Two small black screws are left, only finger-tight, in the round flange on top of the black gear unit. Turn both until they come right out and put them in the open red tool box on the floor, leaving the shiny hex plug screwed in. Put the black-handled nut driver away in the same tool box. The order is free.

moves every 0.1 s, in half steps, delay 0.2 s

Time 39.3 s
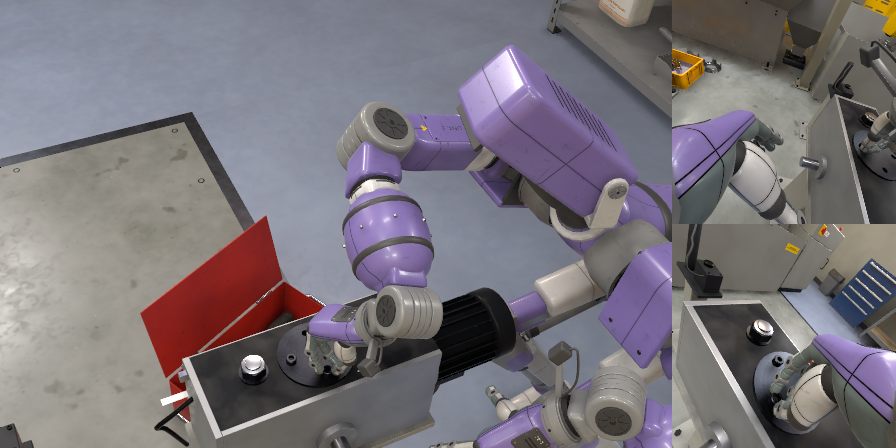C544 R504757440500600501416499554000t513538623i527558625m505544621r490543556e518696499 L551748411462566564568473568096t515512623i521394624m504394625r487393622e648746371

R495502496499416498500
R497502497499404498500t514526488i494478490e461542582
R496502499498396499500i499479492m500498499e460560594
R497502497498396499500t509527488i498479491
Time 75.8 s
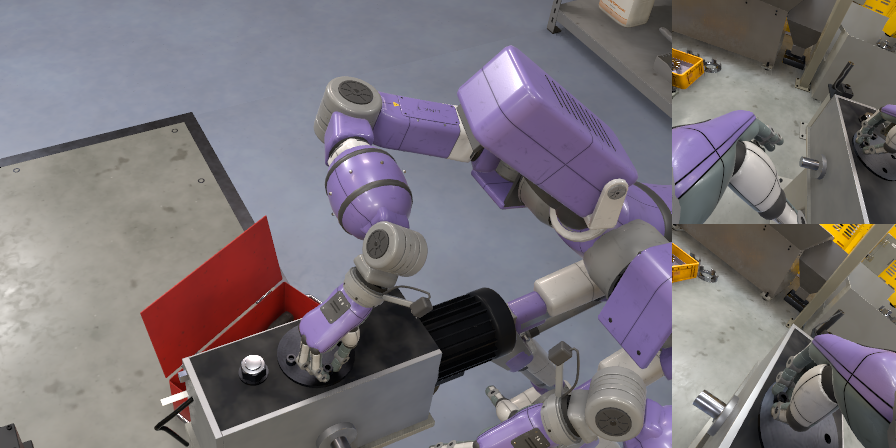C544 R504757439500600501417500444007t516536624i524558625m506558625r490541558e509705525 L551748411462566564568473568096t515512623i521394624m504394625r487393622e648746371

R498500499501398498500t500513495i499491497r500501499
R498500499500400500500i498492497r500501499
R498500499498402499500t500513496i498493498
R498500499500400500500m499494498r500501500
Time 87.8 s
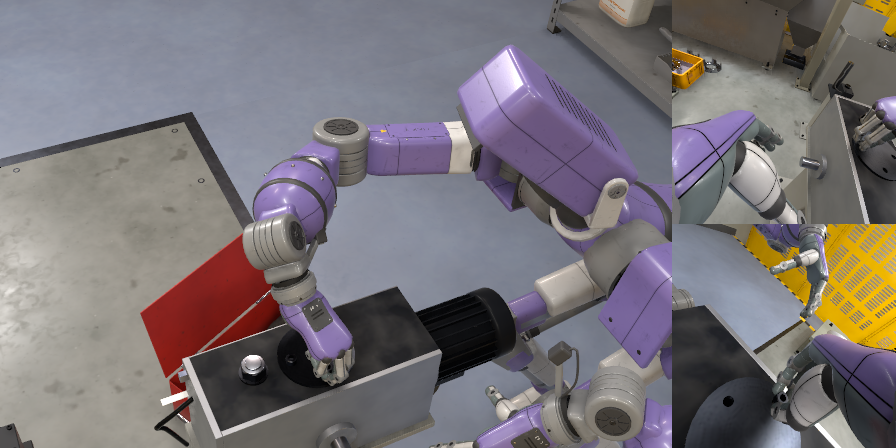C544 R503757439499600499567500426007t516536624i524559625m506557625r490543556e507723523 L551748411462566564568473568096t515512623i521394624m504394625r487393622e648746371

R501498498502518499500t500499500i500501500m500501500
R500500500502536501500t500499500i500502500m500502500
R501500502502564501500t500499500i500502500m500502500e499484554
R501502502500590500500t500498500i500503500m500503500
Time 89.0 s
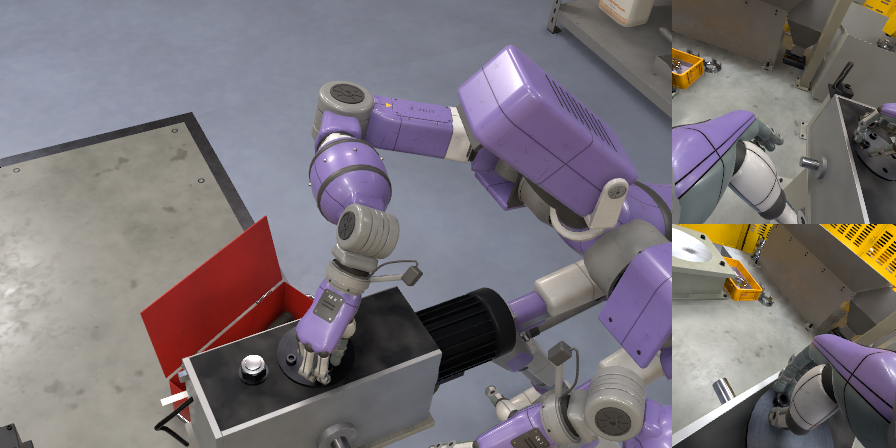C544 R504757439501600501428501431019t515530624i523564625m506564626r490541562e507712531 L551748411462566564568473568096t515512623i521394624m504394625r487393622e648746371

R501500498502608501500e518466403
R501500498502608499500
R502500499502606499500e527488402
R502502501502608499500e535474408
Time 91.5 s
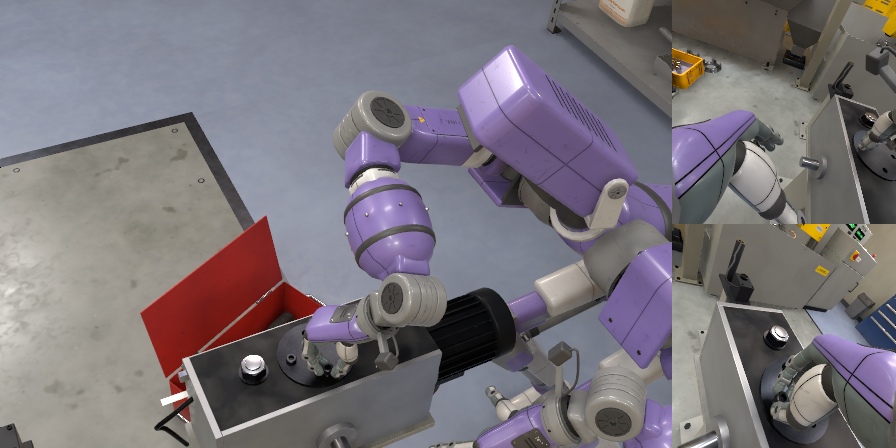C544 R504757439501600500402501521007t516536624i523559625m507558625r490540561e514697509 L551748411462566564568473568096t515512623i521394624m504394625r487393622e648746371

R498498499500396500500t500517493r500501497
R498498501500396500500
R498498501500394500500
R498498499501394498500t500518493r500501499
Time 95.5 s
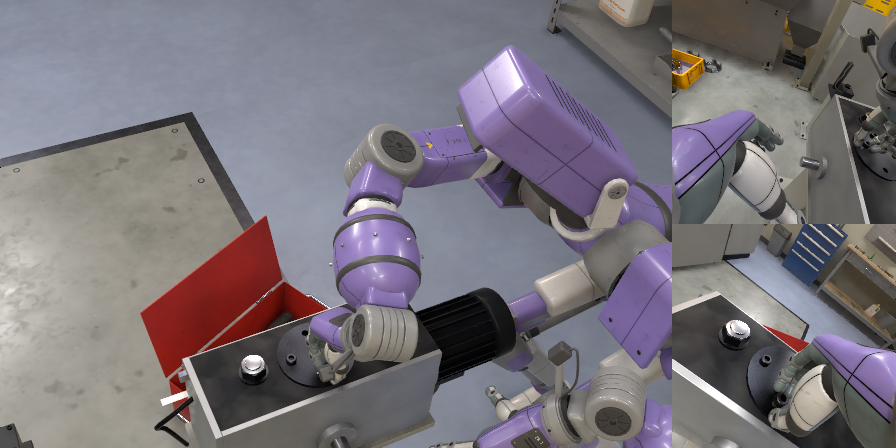C544 R504757438500600500466500594020t515529624i524564625m507564625r490540566e524700486 L551748411462567564568473568096t515512623i521394624m504394625r487393622e648746371

R500500500
hold
R500500500500498500500t500501500m500499500
R500500500t500505500i500497500m500496500
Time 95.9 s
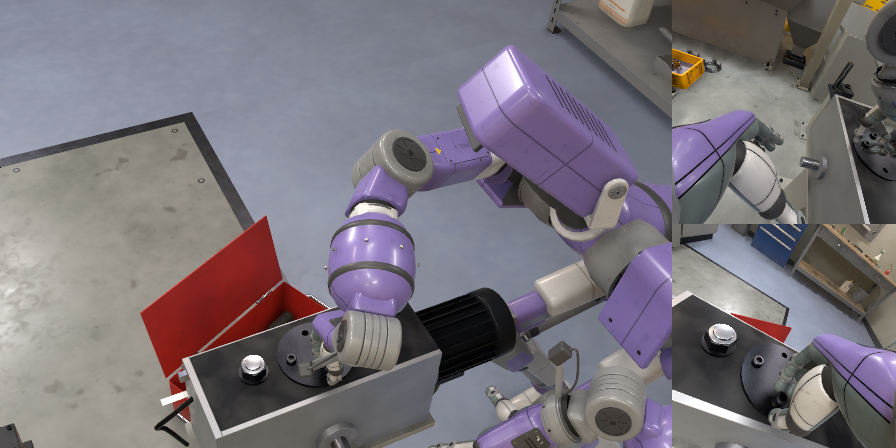C544 R504757438500600500472501596020t515529624i524564625m507564625r490540566e524700486 L551748411462566564568473568096t515512623i521394624m504394625r487393622e648746371

R499500502500494500500
R499500502500484500500t500504500i500497500m500495500
R500500500500470500500t500504500i500497500e488500519
R500500500500442500500t500499500i500496500m499500500
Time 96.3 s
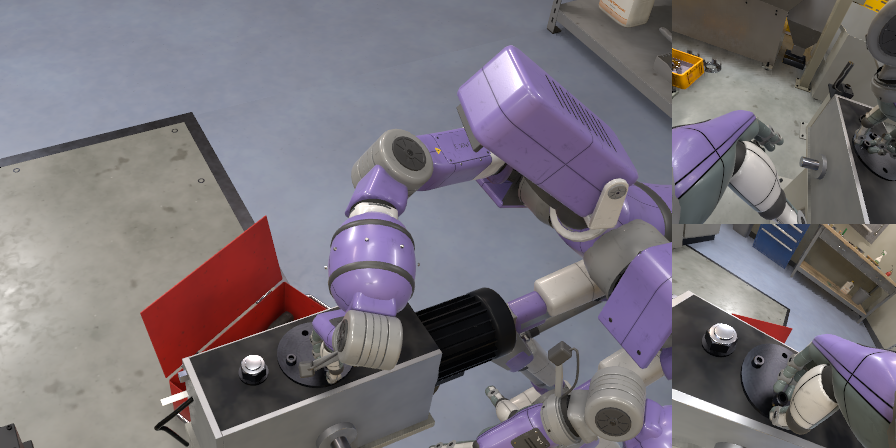C544 R504757438500600500469500595013t515533624i524561625m507560625r490540566e524699487 L551748411462566564568473568096t515512623i521394624m504394625r487393622e648746371

R499500502500414500500t500503499i499500500m499498499
R501500502500400500500t501514495i499496498m499493497r500500498e476470566
R501500502500396500500t502523491i498491496m500489495r500500497
R499500502500392500500t502524490i498489496m500489495e465500584
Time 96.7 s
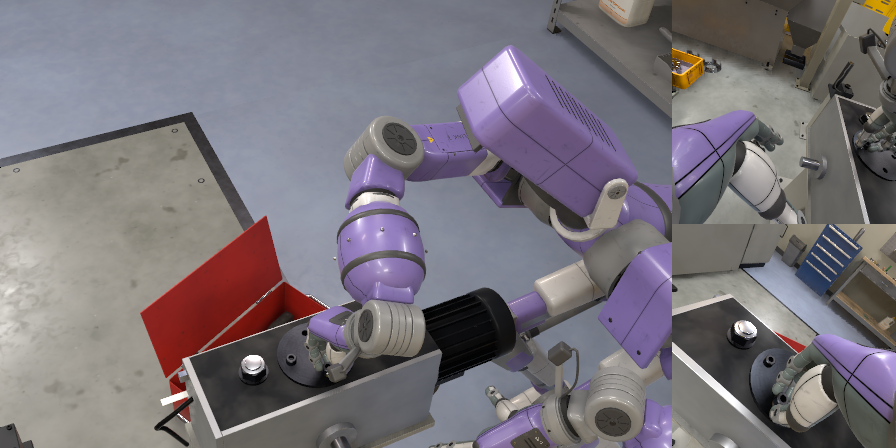C544 R504757438500600500435501576011t515533624i524559625m506559625r490540566e521697493 L551748411462566564568473568096t515512623i521394624m504394625r487393622e648746371

R499500502501394498500i498488496r500500497e456530591
R499498502501394498500r500500497e453558595
R499498502498396499500t501522491e460572594
R498500501498394499500t501520492i498489496r500500497
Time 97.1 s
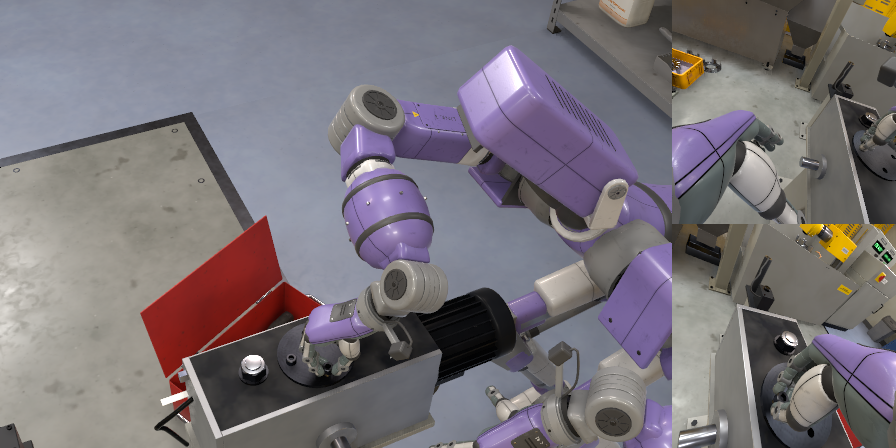C544 R504757439501600501400501502007t516536623i523559625m506557624r490541562e511701514 L551748411462566564568473568096t515512623i521394624m504394625r487393622e648746371

R498500499500394500500t501519493i498490497m499491496
R498500499500394500500t500518493i499491497r500501497
R498500499501396498500t500517494i499492497
R498500501500396500500t500516494m500493497r500501498
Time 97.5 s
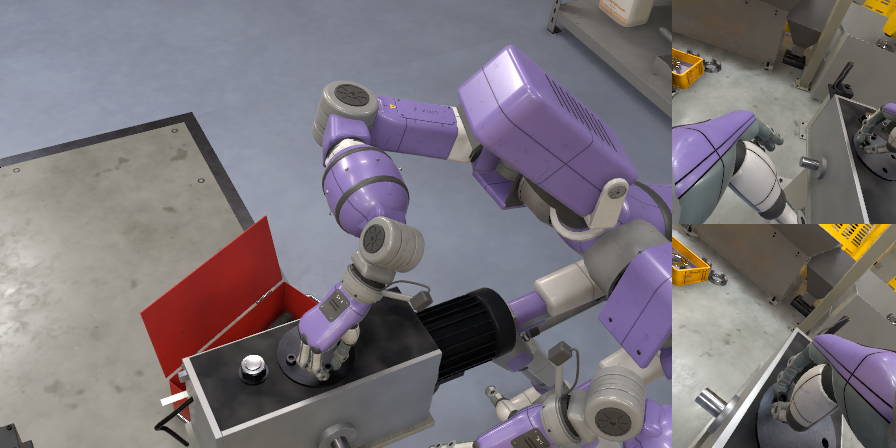C544 R504757439500600501421501439007t516536624i523559625m506557624r490541559e508709528 L551748411462566564568473568096t515512623i521394624m504394625r487393622e648746371

R498500499500396500500t500515495i499493498r500501498
R498500499500398500500i499494498m500494497e496532493
R498500499501398498500r500501499
R498500499501396498500t500515495
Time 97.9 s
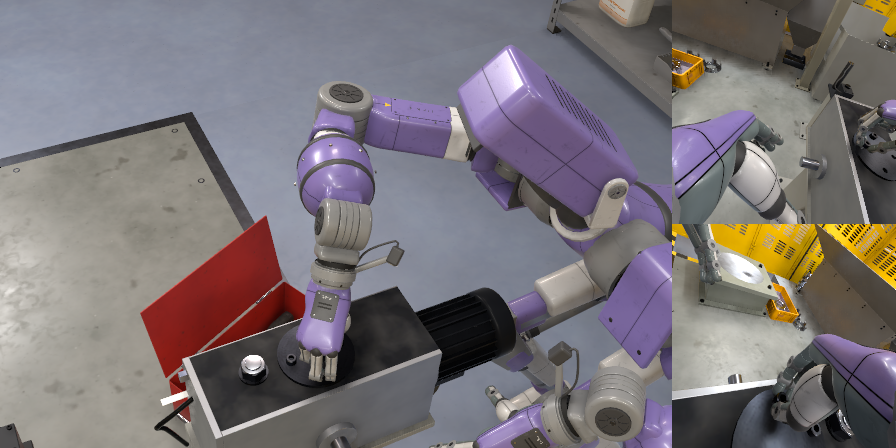C544 R503756439500600501492501400007t515536624i524559625m506557625r490542556e507718536 L551748411462566564568473568096t515512623i521394624m504394625r487393622e648746371

R499500498500396500500e499520425
R501500498500420500500t500513495
R501500498500458500500
Rt499512496
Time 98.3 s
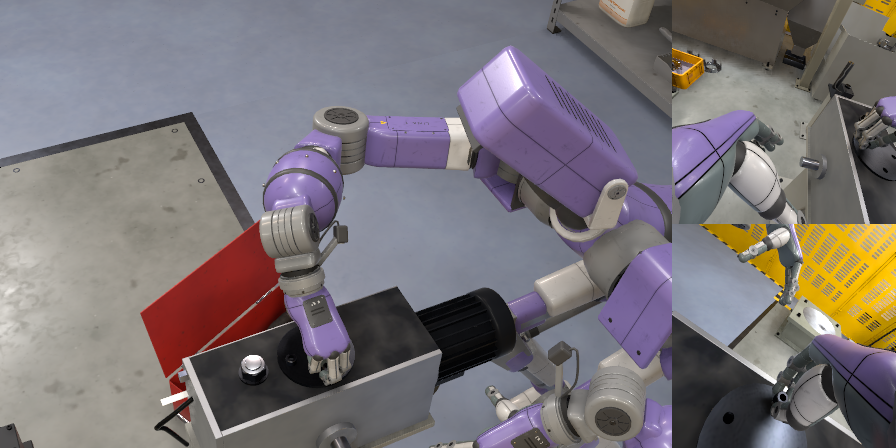C544 R503756439499600500560500420007t516536624i524560625m506557624r490543555e506723524 L551748411462567564568473569096t515512623i521394624m504394625r487393622e648746371

Rt499513495
Rt499514495
R502500499502502499500t500507498i499497499m500497499
R502500499502504499500t500499500i500501500m500501500
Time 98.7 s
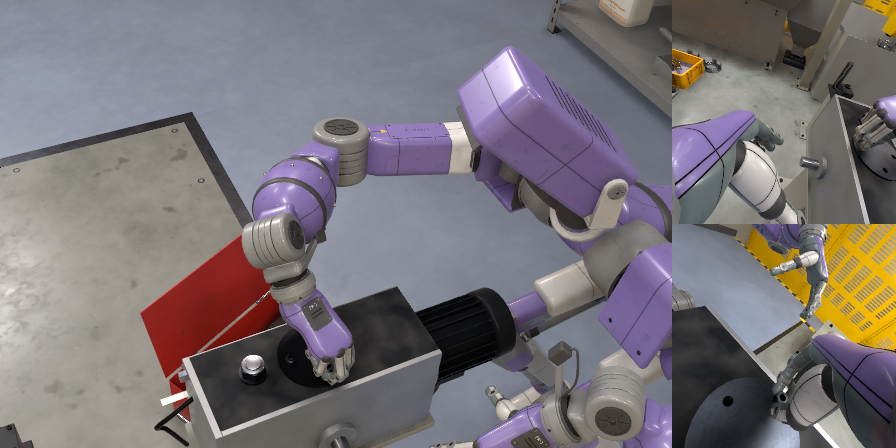C544 R503756439499600499568500426007t516536624i524559625m506557624r490543555e507723522 L551748411462566564568473568096t515512623i521394624m504394625r487393622e648746371

R500500500502512501500
R502500501502526501500t500499500i500502500m500502500
R502500501502552501500t500499500i500502500m500502500
R501500502502582501500t500497500i500503500m500503500e500476563
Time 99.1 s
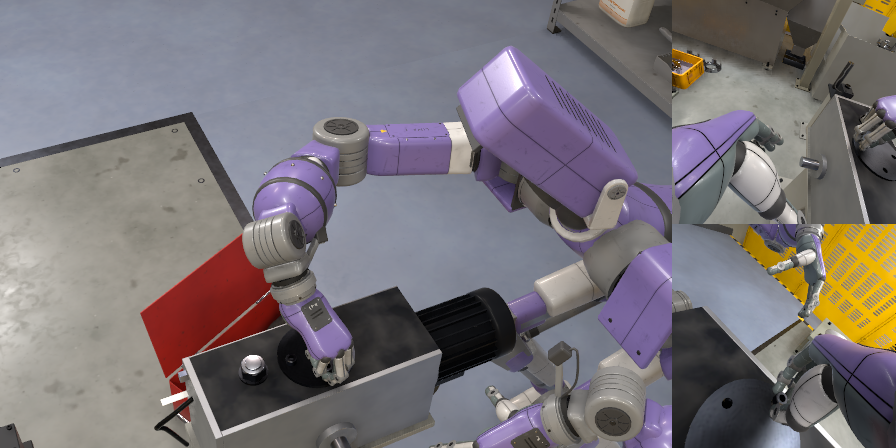C544 R503756439500600500565500424010t516534624i524561625m506558625r490543555e506723523 L551748411462566564568473568096t515512623i521394624m504394625r487393622e648746371

R501500502500600500500i500502500
R501498502498604499500m500503500r500499502
R502500501498602499500r500499505
R502500501498602499500t499499500m500502500r500499505e506456502
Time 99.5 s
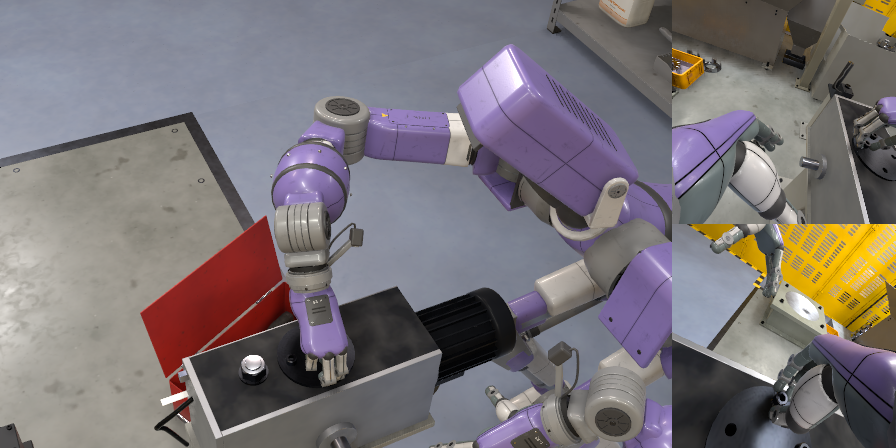C544 R503756439500600501509501400016t516531624i524564625m506561625r490543555e507717536 L551748411462566564568473568096t515512623i521394624m504394625r487393622e648746371

R504500499500600500500r500499505
R502500499500604500500t499499500i500501500r500499505
R501498498500608500500r500499505e505466433
R501500498500608500500t500499500
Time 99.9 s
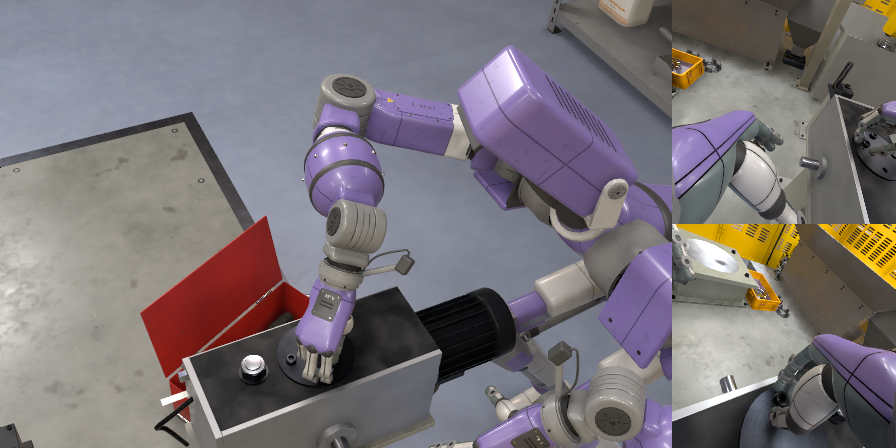C544 R504757439501600501441501419018t515530624i524564625m506563625r490541562e508709532 L551748411462566564568473568096t515512623i521394624m504394625r487393622e648746371

R501498498500606500500e514474408
R502502499502610501500
R502500501502608501500
R502502499502608501500e528500404
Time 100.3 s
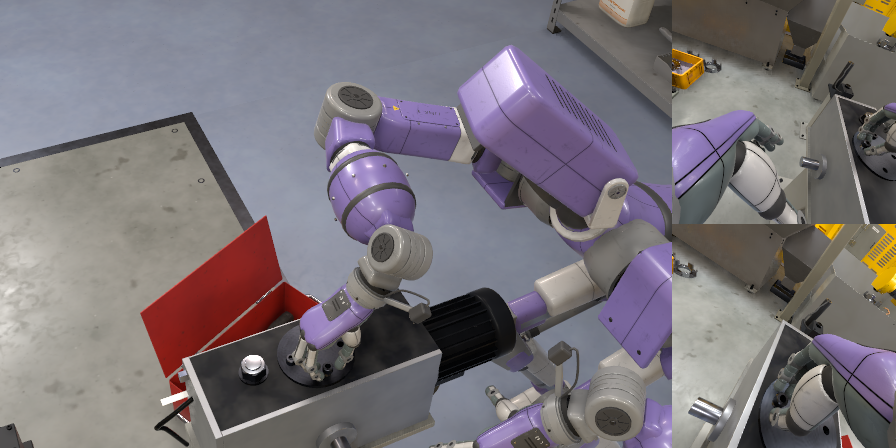C544 R504756439501600499402501483019t515529624i524564625m506564625r490540566e510704515 L551748411462566564568473568096t515512623i521394624m504394625r487393622e648746371

R502500499502606499500e535488408
R502500499502606499500e544472415
R501500498502608499500e546478422
R501500498502606501500e547482431
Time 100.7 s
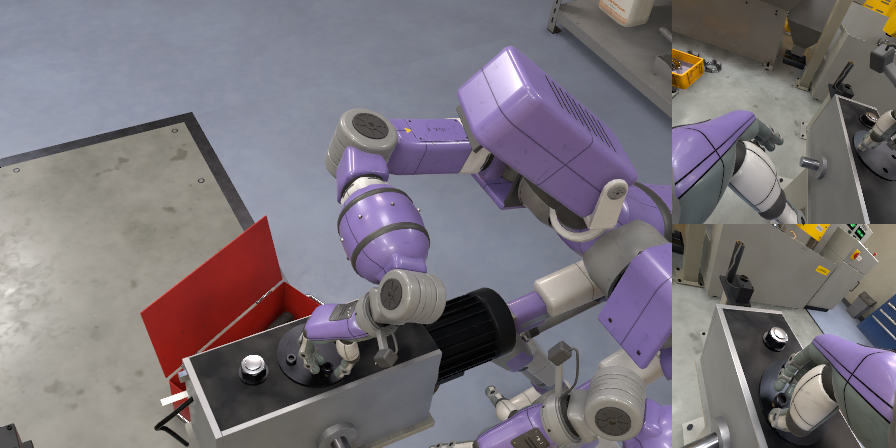C544 R504756439501600499417501556020t515529624i524565625m506564625r490540566e517702497 L551748411462567564568473569096t515512623i521394624m504394625r487393622e648746371

R501500498500584500500e539486445
R501496498499546502500
hold
hold
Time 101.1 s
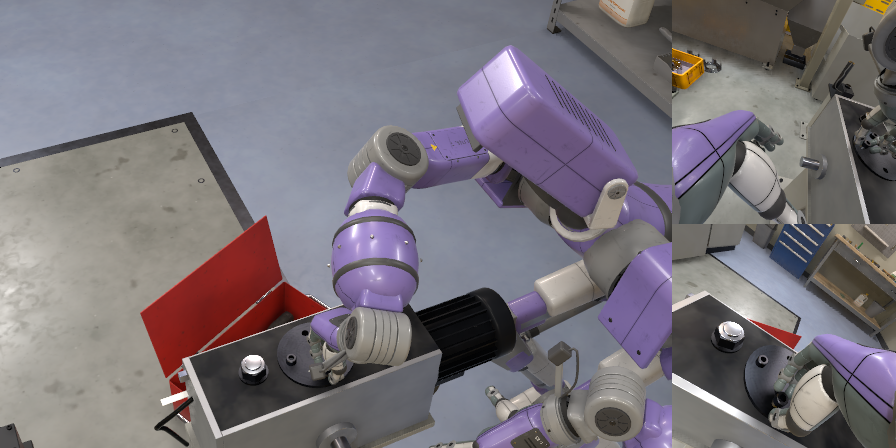C544 R504756438500600499470501595020t515529624i524565625m506564625r490540566e525699486 L551748411462567564568473568096t515512623i521394624m504394625r487393622e648746371

hold
R500502500500498500500t500504500i500496500m500496500
R499502502500494500500
R499502502501480498500t500504500i500496500
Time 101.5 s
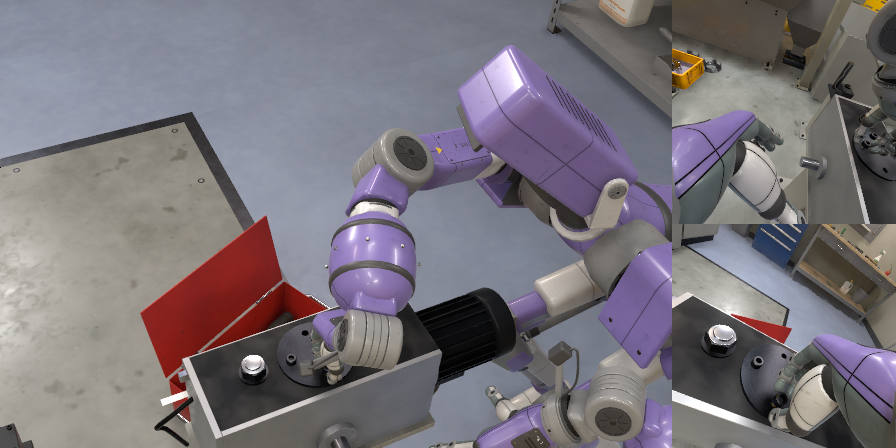C544 R504756438500600500472500596018t515530624i524564625m506563625r490540566e525699486 L551748411462566564568473568096t515512623i521394624m504394625r487393622e648746371

R500500500501464498500t500504500i500496500m500497500e487498521
R500500500500436500500t500503499i499498500m500499500
R500500500500410500500t501514495i498493497m500494497r500500498
R501498502500396500500t503524490i498489495m500489495r500500497
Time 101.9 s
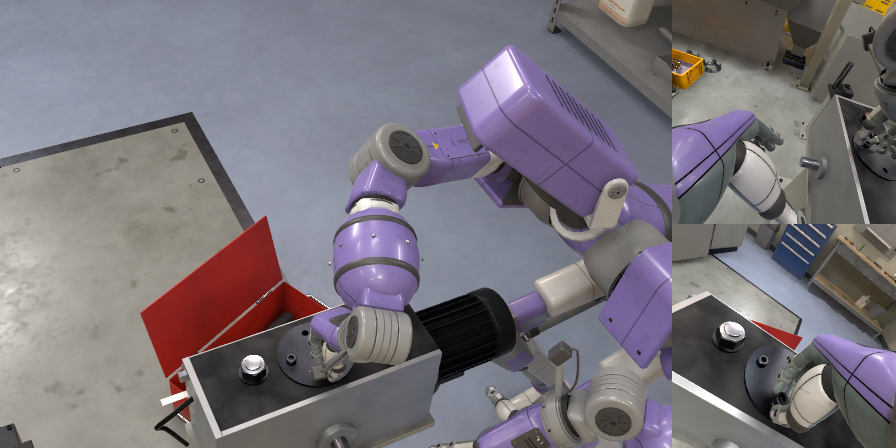C544 R504757438501600500448501585010t515534624i524560626m506559625r490540566e522698490 L551748411462566564568473568096t515512623i521394624m504394625r487393622e648746371

R501498502500396500500t502524489i498488495
R499498502498394499500t502525489i498487495m499489494r500500497e460512588
R499498502498396499500r500500497e456534593
R499498502498394499500t501523490e457558598
